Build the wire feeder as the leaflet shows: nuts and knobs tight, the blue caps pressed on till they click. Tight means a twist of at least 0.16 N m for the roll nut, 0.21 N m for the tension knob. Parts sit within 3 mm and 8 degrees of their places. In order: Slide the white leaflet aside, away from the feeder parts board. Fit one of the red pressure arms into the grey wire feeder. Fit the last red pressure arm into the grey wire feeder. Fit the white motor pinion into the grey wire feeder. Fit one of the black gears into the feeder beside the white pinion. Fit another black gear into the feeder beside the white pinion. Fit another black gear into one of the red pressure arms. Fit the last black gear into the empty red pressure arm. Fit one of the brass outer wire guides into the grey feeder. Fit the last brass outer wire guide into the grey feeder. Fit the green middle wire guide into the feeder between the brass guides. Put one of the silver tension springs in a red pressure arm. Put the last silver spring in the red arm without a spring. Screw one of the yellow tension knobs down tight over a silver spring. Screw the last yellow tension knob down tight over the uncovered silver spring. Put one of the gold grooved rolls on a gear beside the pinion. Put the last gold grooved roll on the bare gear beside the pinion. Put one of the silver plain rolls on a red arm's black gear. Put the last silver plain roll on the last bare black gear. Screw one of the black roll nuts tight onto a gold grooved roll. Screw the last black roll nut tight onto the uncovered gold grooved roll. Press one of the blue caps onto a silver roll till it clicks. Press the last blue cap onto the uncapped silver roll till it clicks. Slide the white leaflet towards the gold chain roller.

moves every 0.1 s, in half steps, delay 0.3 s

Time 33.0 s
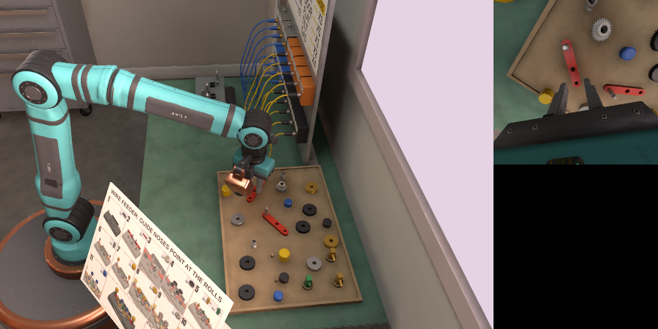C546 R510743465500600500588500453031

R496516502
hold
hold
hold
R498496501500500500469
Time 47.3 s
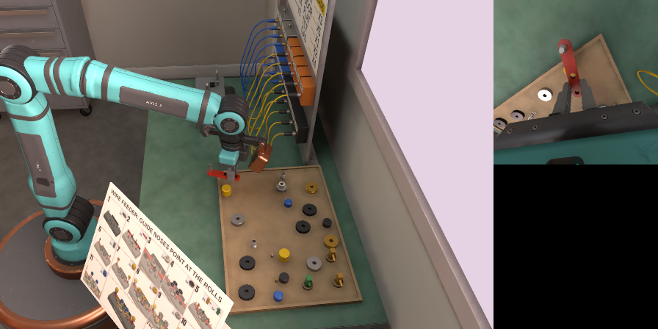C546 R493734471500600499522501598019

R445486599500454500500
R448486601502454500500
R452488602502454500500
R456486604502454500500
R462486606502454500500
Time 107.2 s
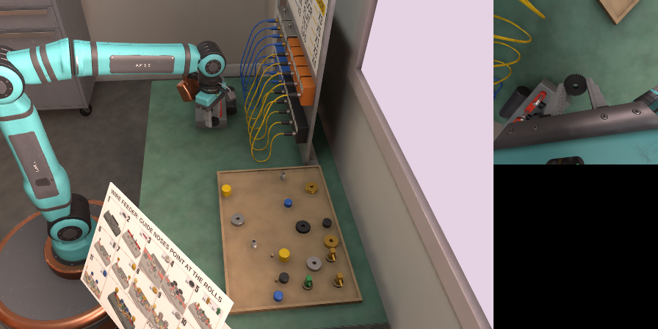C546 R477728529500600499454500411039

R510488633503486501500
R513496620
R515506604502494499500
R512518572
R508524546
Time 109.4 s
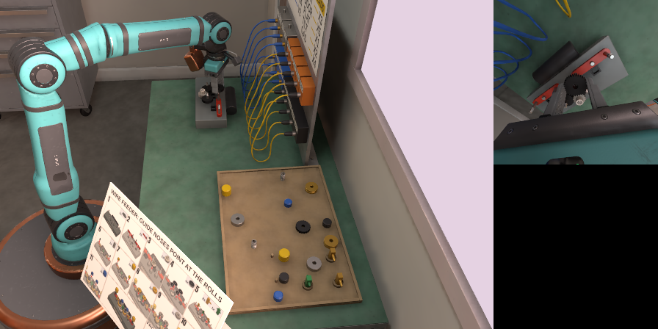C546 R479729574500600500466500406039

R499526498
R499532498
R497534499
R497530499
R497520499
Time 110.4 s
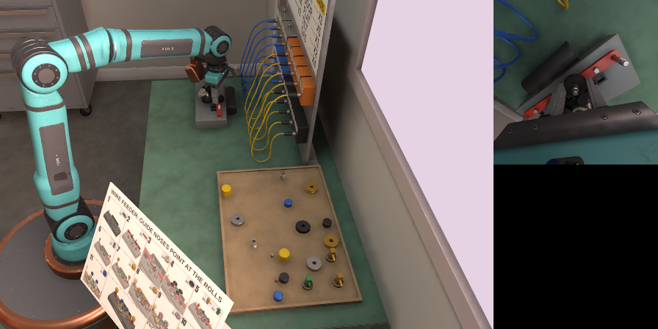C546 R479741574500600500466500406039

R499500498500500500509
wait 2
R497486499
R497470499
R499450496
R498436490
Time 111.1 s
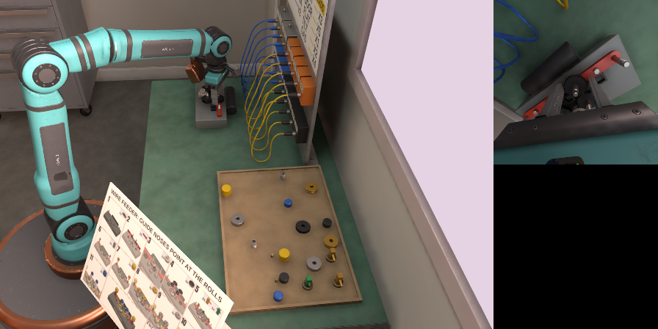C546 R479741574500600500466500406048

R497434467500500500505
R495448432500504500500
R496468400500510500500
R498484377500516500500
R501496369500522500500
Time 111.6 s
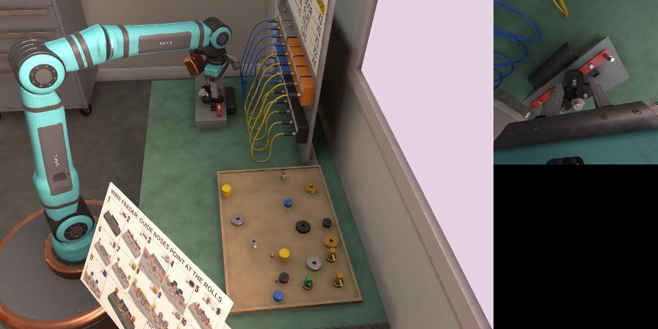C546 R479731572500600500466500406053

R506502368500524500500
R509504366498526501500
R514504368497526499500
R521504368497526499500
R526504370499526498500
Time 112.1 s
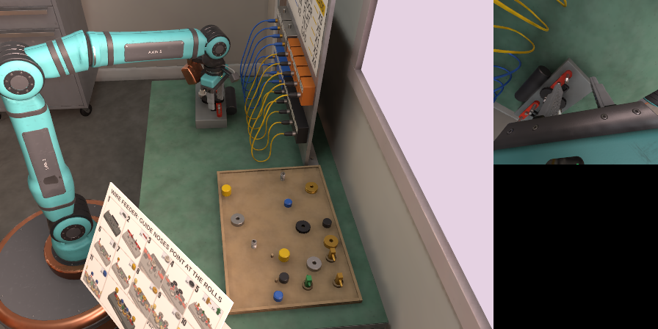C546 R479727547500600501455501411053

R531504369499526498500
R536506371497526500500
R541504374497528500500
R547504376498528501500
R553504378499528501500
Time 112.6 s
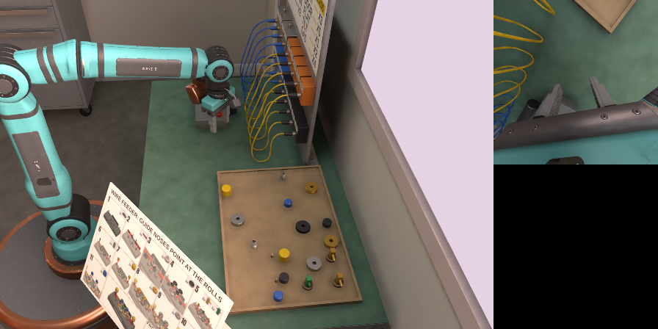C546 R484729518500600501439501421053

R558504380497526500500
R564506383499526499500
R568504385498526499500
R573504390498526499500
R579504394497526500500
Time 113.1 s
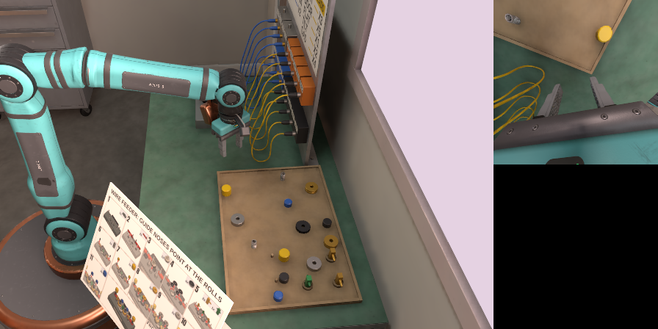C546 R495730491500600501424500435053

R583504396498526499500
R586504400498526499500
R590504403498526499500
R595504409498528499500
R599506413498526499500
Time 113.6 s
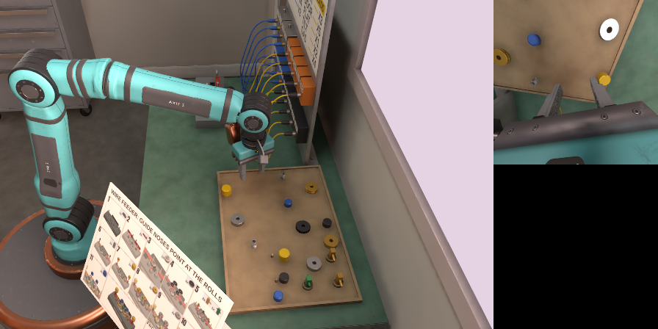C546 R511731467500600501412500452053

R598506417498524499500
R592510424498518499500
R583518436498514499500
R565526454
R541530471
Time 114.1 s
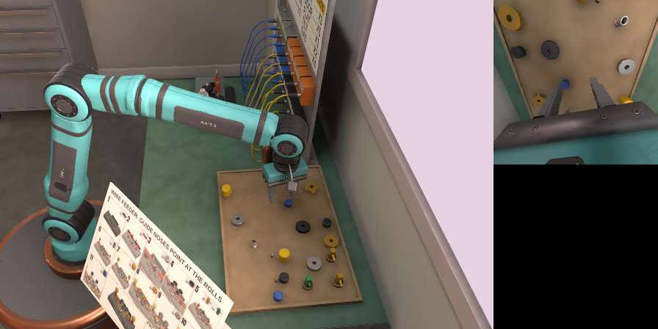C546 R532733447500600501405500470053

R520524486
R505512495
hold
hold
hold
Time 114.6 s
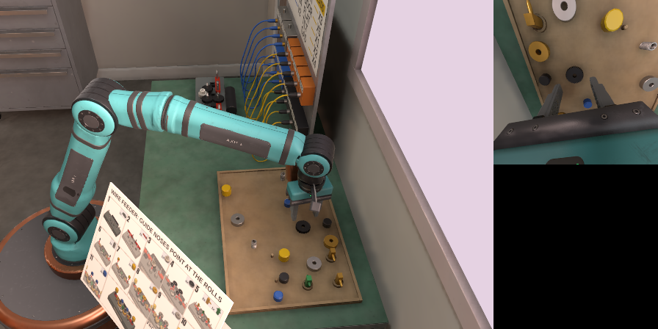C546 R546738437500600500403500476053

hold
hold
R497496503
R495496503
hold
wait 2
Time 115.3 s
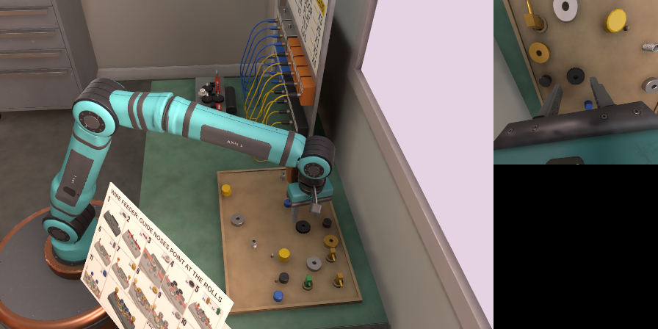C546 R546739437500600500403500476053

R498516501
R497534503
R499550504
R500550502
R498542501
R498528501
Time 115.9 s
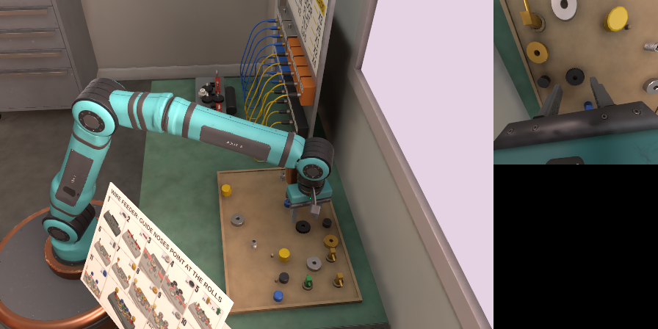C546 R546742437500600500403500476053

R496514501
hold
hold
hold
R498496501500500498460
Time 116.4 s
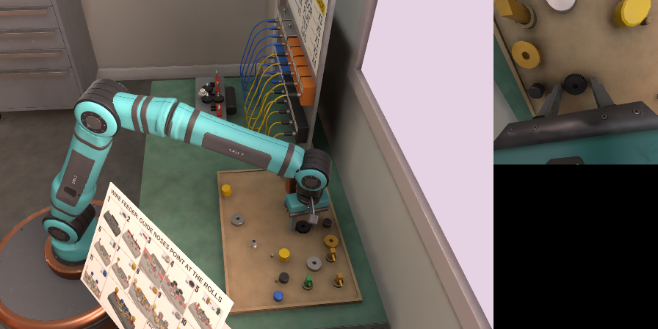C546 R546751437500600500403500476053

R498498501500500498460
R498496501500500500460
R498498500500500500490
R500498500500500500490
R498498500500500500490
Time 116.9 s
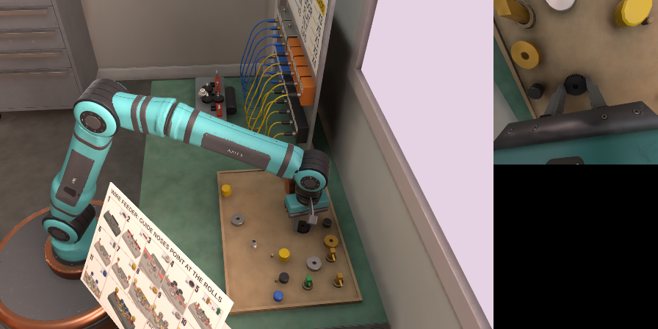C546 R546751437501600500403501476038

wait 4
R498480501
R493462504
R471444516
R445442532500498500500
R416452549500492500500
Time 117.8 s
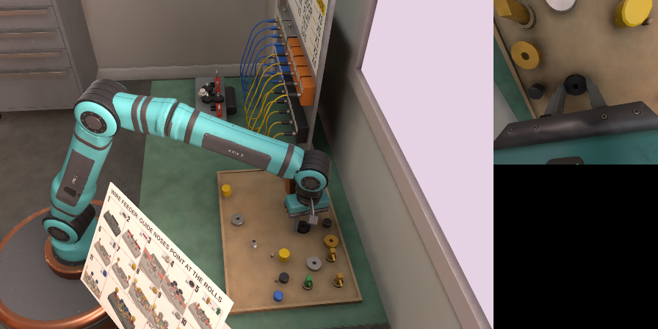C546 R546751437500600500403500476038

R398462563500488500500
R390474570500482500500
R389480576500480500500
R390484581500478500500
R393484585502478501500
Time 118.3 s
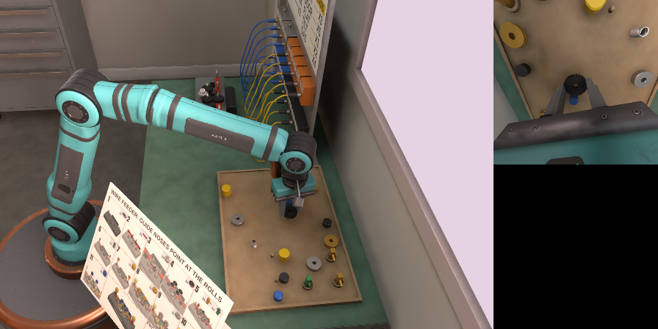C546 R534741444500600500404500472038

R398482589502476501500
R403482593502476501500
R407482597500476500500
R410482602500478500500
R416482606502478501500
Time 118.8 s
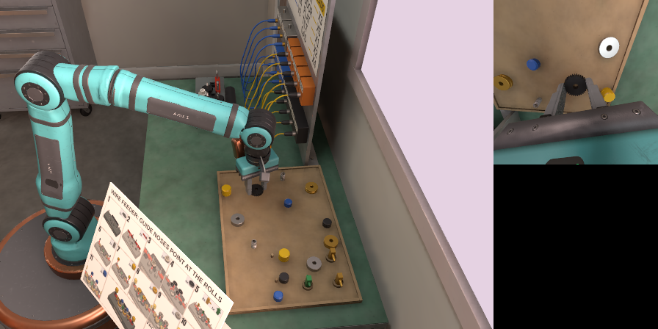C546 R510737462501600500410500457038

R421482609502476501500
R427482613502476501500
R433482617500476500500
R440482623502476501500
R447482625502476501500
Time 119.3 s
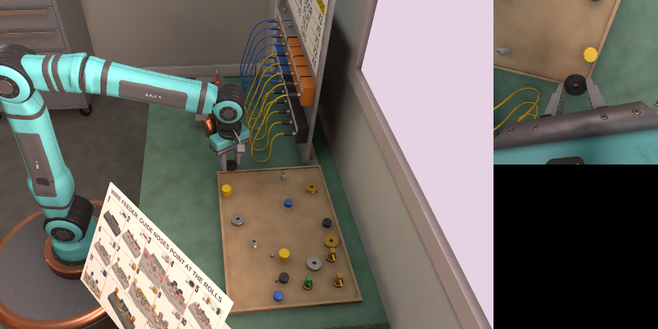C546 R491734484501600500419500441038

R453482627501478501500
R461482629501478501500
R468482631501476501500
R473482632503476500500
R481482633503476500500
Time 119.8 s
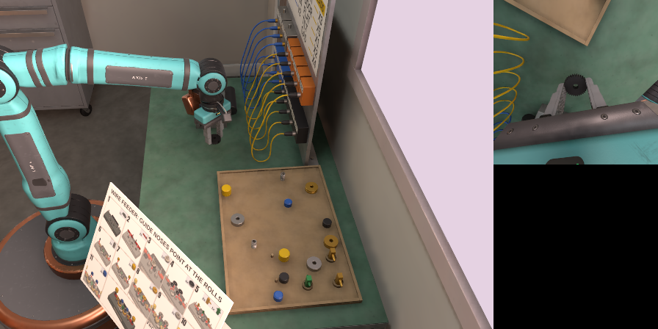C546 R478731511500600499431500428038

R487482634503476500500
R495482637500476500500
R500484637500476500500
R505484635502478499500
R511484634503478501500
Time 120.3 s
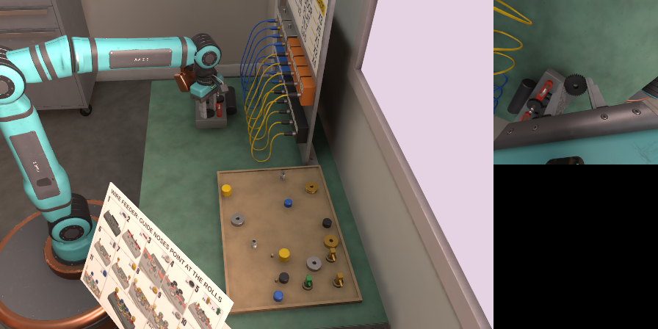C546 R473727539500600500445500417038

R515486634503480501500
R518488631501480502500
R522498619502486499500
R522508601502490499500
R516520571
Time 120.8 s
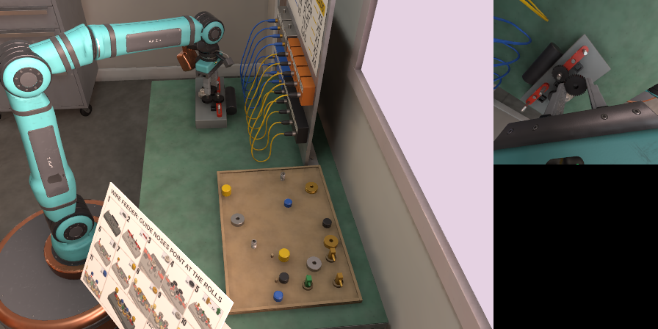C546 R474725569500600500460500408038

R509524543
R504518518
hold
hold
hold
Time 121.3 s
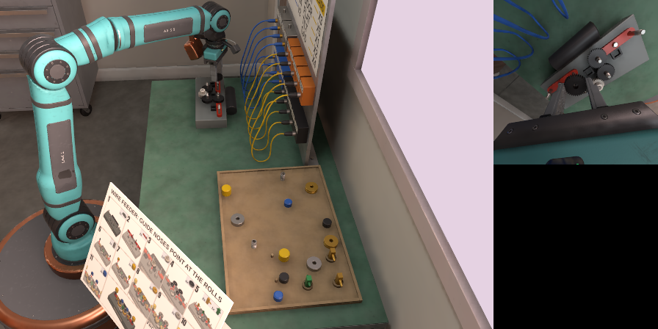C546 R478727589500600500467500406038

hold
hold
R501498497
hold
hold
R501496496
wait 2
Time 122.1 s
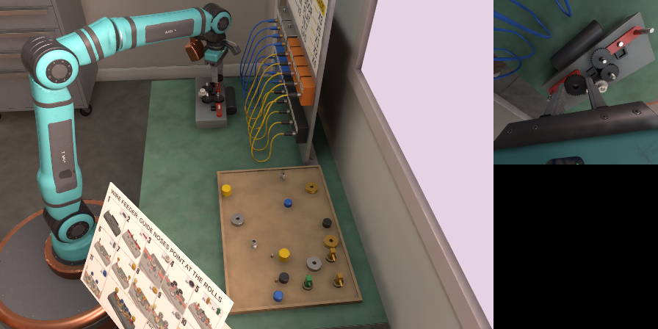C546 R478729590500600500467500406038

hold
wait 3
R497506499
R496514499
R496518499
R496518499
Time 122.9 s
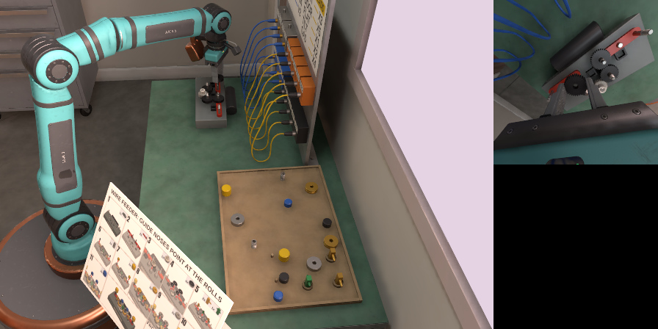C546 R478729590500600500467500406038

R497522497
R497526497
R499532498
R499532498
R499528498
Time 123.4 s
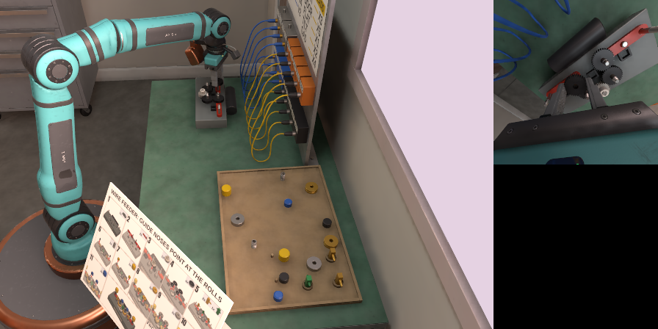C546 R478734590500600500467500406038

R499520498
hold
hold
hold
R499498498500500500510
